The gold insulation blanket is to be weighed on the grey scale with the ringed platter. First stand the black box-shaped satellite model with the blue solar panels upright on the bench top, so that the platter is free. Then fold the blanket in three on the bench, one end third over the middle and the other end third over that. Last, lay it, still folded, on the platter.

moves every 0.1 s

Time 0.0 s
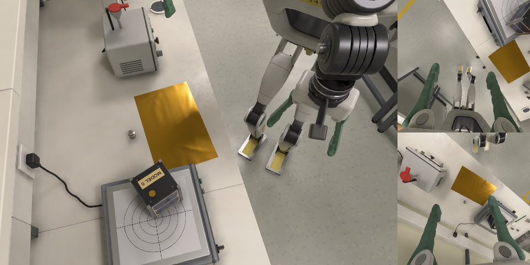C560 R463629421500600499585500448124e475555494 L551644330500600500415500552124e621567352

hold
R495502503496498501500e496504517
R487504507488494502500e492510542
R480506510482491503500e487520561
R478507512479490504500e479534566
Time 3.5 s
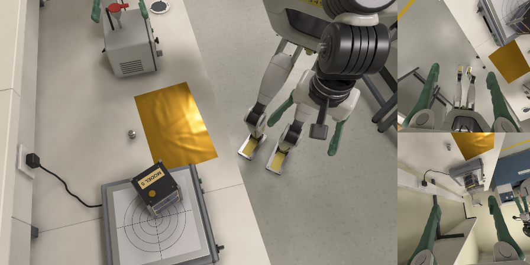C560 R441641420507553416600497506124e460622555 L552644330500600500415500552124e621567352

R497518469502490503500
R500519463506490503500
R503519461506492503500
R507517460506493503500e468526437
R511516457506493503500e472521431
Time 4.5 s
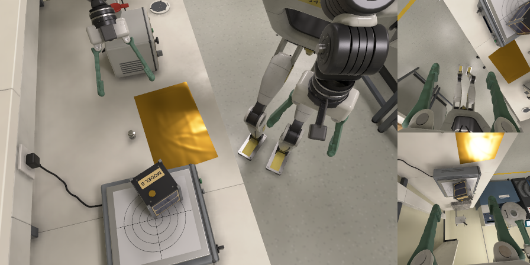C560 R448659373526571434593501537124e434633494 L551644330500600500415500552124e621567352

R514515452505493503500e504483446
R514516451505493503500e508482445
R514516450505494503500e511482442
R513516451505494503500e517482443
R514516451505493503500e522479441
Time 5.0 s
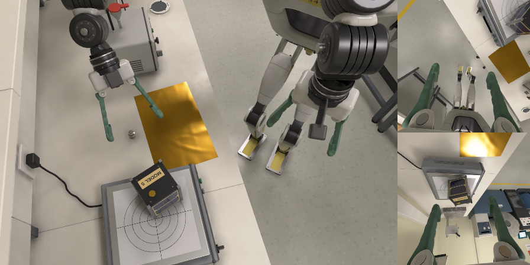C560 R455668347531578446586500550124e438623463 L551644330500600500415500552124e621567352

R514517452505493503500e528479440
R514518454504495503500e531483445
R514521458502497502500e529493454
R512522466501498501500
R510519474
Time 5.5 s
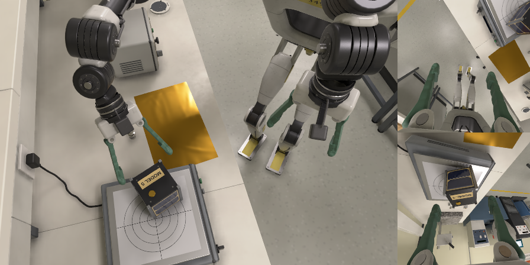C560 R462678325533582454582499558124e453616434 L552644330500600500415500552124e621567352

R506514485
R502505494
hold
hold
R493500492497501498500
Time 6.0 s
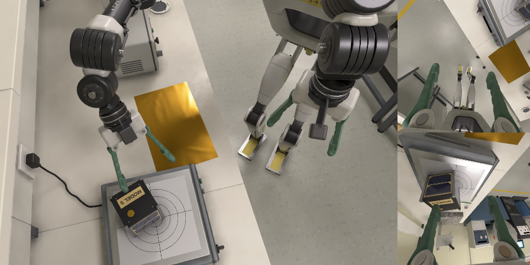C560 R462680322533582453582500557124e456618430 L552644330500600500415500552124e621567352

R485501482494501496500
R478503473492501494500
R477503468491502493500e521509477
R484508471493502495500e522511477
R494514478496501498500e524516479
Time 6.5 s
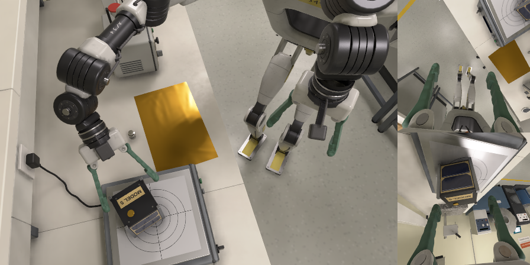C560 R453683308540572443583499556124e464623419 L551644330500600500415500552124e621567352

R503518483e520517483
R505518487e514515490
R505518491499500501500e509513493
R503516493
R504514494
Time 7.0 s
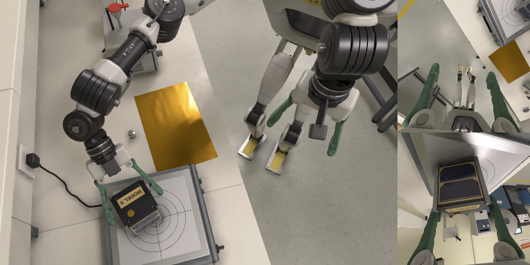C560 R455692303540571442583500556124e472630412 L551644330500600500415500552124e621567352

R503512495
R502508496
hold
hold
R499500500500500500460
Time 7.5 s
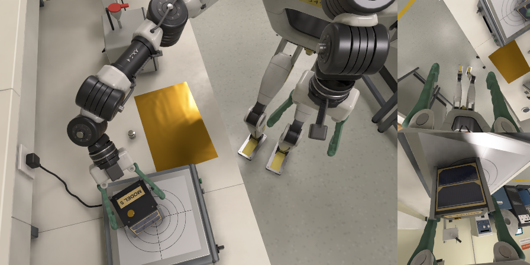C560 R456695302539571441583500556124e474633411 L551644330500600500415500552124e621567352

R500500500500500500460
R500500500500500500460
R500500500500500500460
R500500500500500500460
R500500500500500500490
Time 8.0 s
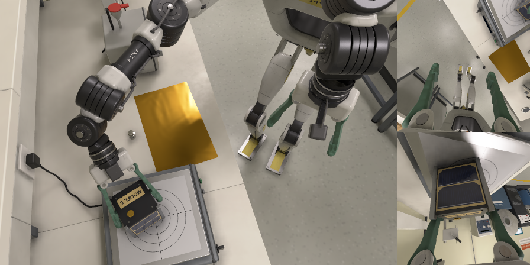C560 R456695302539571441583500556104e474633411 L551644330500600500415500552124e621567352

R500500500500500500490
R500500500500500500490
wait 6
R499493502
R498486503
R497479504
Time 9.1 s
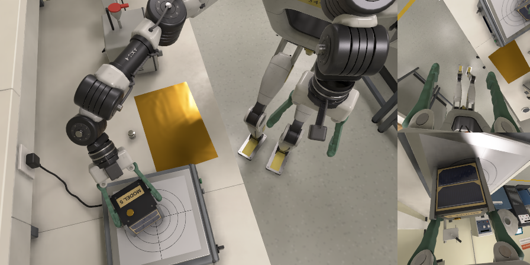C560 R455694302539571442583500556104e473632412 L551645330500600500415500552124e621567352

R497477505
R498481504
hold
R500496501
hold
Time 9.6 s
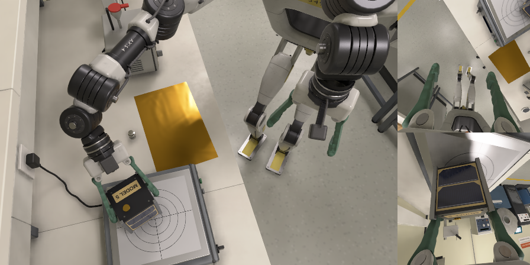C560 R454688303539571441583500556104e472628413 L551644330500600500415500552124e621567352

R498496503
R492496511
R484496520
R475497531
R468498539
